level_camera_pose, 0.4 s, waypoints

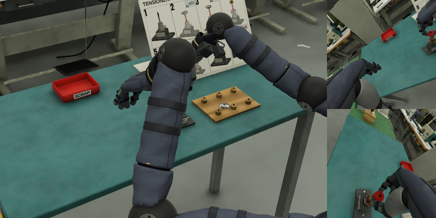R 64 736 1128, 0 100 -2, -100 0 -9, 11, tips 16 28 124, 15 64 126, 6 45 63, -10 43 56, -22 42 51. L -22 624 864, 0 100 0, 67 0 -74, 96, tips 15 12 123, 21 -106 124, 4 -106 125, -13 -107 122, -28 -104 102. Base. Camera 852, 1 58 82, 100 -3 0
R516684532500600498400500491011t500500500i500500500m500500500r500500500l500500500 L494656466500600500567500426096t500500500i500500500m500500500r500500500l500500500 B500500500

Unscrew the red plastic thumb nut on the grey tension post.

R516684532500600498400500491015t500497500i500503500 L495656466
